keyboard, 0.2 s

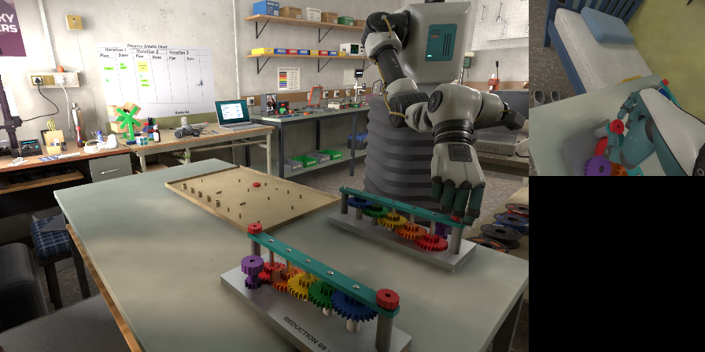R 342 255 518, -1 100 0, -28 0 -96, 15, tips 19 27 107, 17 68 108, 6 45 71, -10 42 62, -21 40 56. Base. Camera 1160, -1 30 95, 100 3 0

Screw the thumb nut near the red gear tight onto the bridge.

> x1 thumb -11 1 0 index 10 -3 0
